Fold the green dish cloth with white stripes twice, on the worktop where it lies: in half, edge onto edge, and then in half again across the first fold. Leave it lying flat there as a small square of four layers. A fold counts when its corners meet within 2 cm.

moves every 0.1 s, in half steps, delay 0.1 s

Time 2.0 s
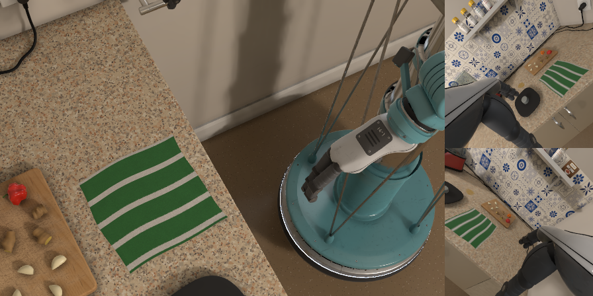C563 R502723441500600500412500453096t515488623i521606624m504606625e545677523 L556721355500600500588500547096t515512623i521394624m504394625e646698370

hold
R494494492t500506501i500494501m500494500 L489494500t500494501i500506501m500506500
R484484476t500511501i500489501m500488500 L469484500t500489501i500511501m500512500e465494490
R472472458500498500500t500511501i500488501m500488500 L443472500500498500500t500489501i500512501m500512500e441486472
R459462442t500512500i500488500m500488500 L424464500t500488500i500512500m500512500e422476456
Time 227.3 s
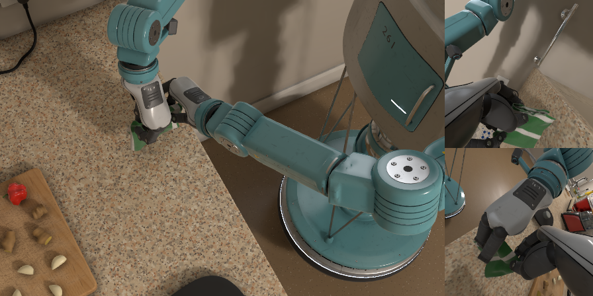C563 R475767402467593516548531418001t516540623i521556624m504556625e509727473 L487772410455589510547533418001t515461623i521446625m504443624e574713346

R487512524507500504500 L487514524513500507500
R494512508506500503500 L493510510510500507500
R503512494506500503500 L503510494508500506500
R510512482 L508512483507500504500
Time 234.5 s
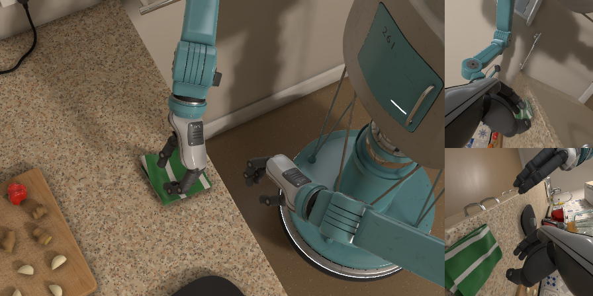C563 R488777379446582480542506409029t515525624i521569625m504569625e512742480 L531773369458591507542526413021t515471624i521436626m504435626e618710311

R489506517472506520500
R489510517472506520500
R490510516472508520500
R492512517472508520500 L500500500
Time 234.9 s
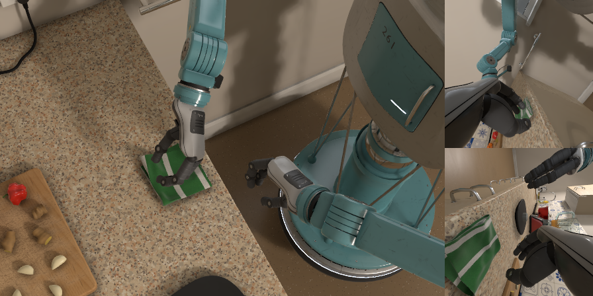C563 R486778382435568467538492408029t515525624i521569625m504569625e515751490 L531773369458591507543526413021t515471624i521436626m504435626e618710311

R492512517473510521500
R490514516473510521500
R492518514473512521500
R492518514475512520500
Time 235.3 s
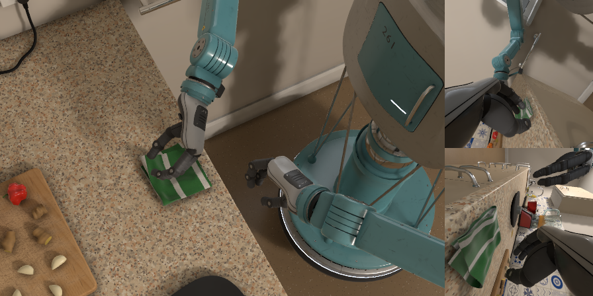C563 R483780385424551461533479408029t515525624i521569625m504569625e523764497 L531773369458591507543526413021t515471624i521436626m504435626e618711311

R492518511480510517500
R493516510484508513500
R496510504492506508500
hold
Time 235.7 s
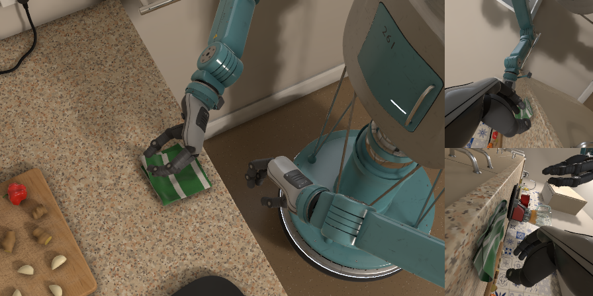C563 R482782387417539460530471409029t515525624i521569625m504569625e533774498 L531773369458591507543526413021t515471624i521436626m504435626e618711311

hold
hold
R503502489500506500500
R503502475500514500500
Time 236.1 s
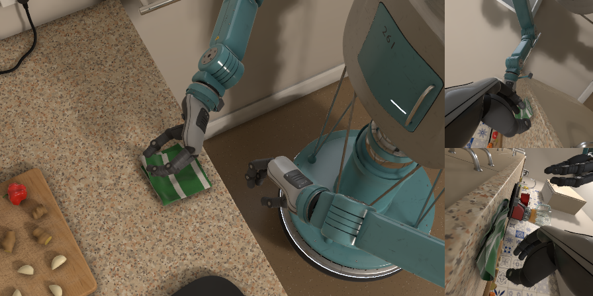C563 R482782387416539462528471409029t515525624i521569625m504569625e534775496 L531773369458591507543526413021t515471624i521436626m504435626e618710311

R504502459500520500500
R504500453500524500500
R504502459500522500500
R503500469500518500500
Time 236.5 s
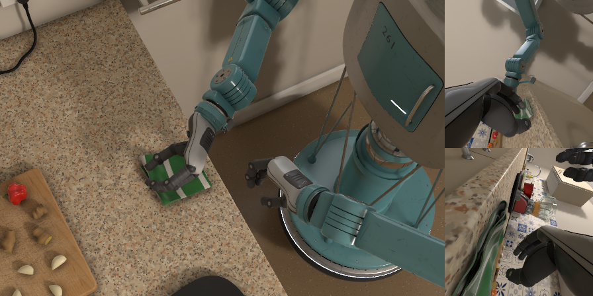C563 R482783378411539476513471405029t515525624i521569625m504569625e543781481 L531773369458591507543526413021t515471624i521436626m504435626e618710311

R501500484
hold
R500500500
hold
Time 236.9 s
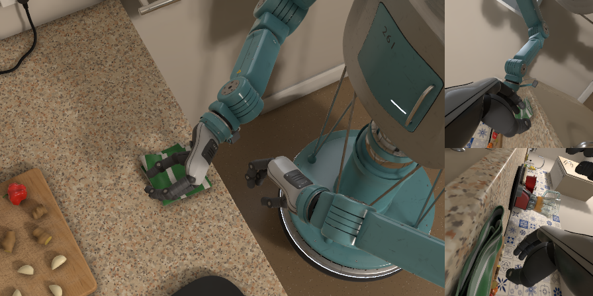C563 R483783377410539478510471405029t515525624i521569625m504569625e545782477 L531773369458591507543526413021t515471624i521436626m504435626e618710311

hold
R499496501501504493500
R497492506503506486500
R497486506504510479500
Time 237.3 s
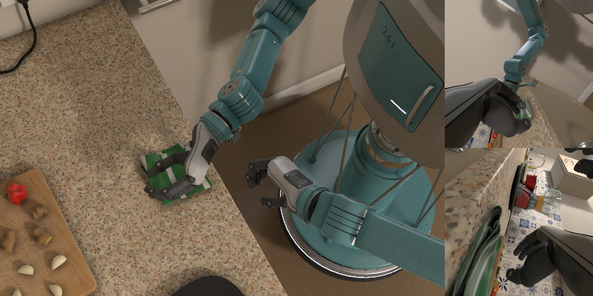C563 R482782377412543481507471404029t515525624i521569625m504569625e544781477 L531773369458591507543526413021t515471624i521436626m504435626e618710311

R496486507506512475500
R496486507506514472500e472476483
R496488510504514470500e463470489
R494488511504514470500e462468490
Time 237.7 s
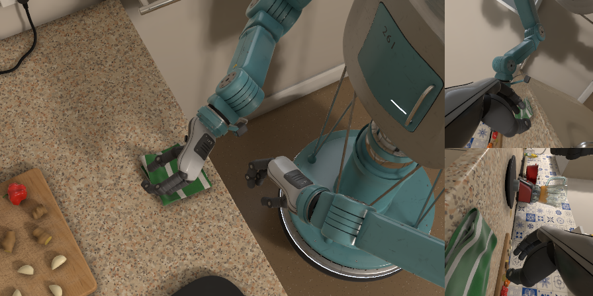C563 R482780380422562492490476403029t515525624i521569625m504569625e539777473 L531773369458591507543526413021t515471624i521436626m504435626e618710311

R494490508501514470500e466468489
R494492508500516469500e466468489
R494494508499516470500e467468490
R494494511499516470500e470470493
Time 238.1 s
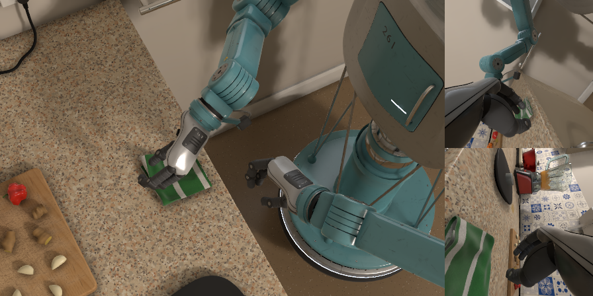C563 R481779382437578500475480405029t515525624i521569625m504569625e532770471 L531773369458591507543526413021t515471624i521436626m504435626e618711311

R494494511499516470500e473470493
R493496510496516470500e480476492
R493496510493516470500e483478494
R493498510493516470500e482478499
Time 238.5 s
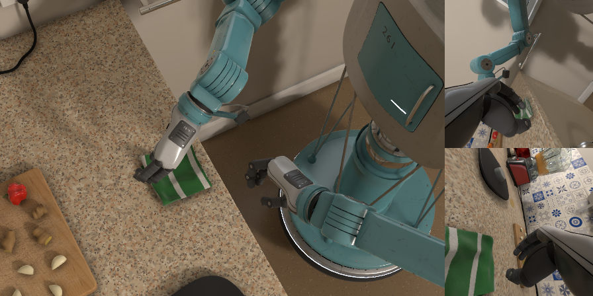C563 R481779384453588504462483409029t515525624i521569625m504569625e527765470 L531773369458591507543526413021t515471624i521436626m504435626e618710311

R492498511493518470500e484480499
R493500513491518472500e487484501
R494500511489518472500e487484507
R493502513489518472500e492490506
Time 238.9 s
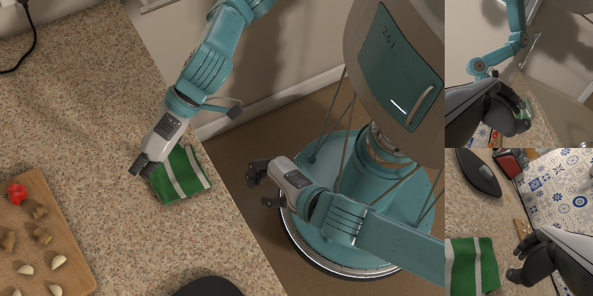C563 R480779386473596503447488416029t515525624i521569625m504569625e524761470 L532773369458591507543526413021t515471624i521436626m504435626e618710311

R493502513487518473500e497498503
R493504513486518472500
R493506513484518473500
R493506513484520476500
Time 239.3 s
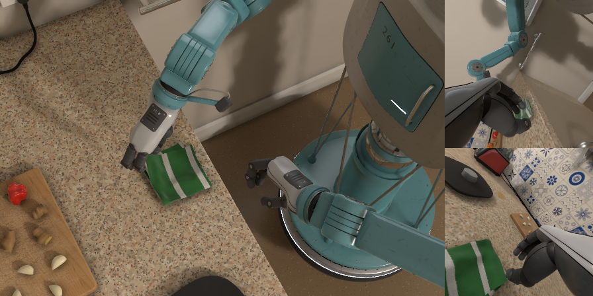C563 R479780388493600495435492425029t515525624i521569625m504569625e524762471 L531773369458591507543526413021t515471624i521436626m504435626e618710311

R494508514484520476500
R494510514483520475500
R493512516482520476500
R494514514480520477500
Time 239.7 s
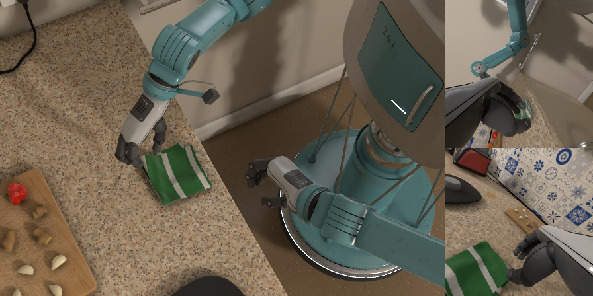C563 R479782391510598483423496436029t515525624i521569625m504569625e526764473 L531773369458591507543526413021t515471624i521436626m504435626e618710311

R494516514480520480500
R496516513483518483500
R497512508487512487500
R499508504493506493500
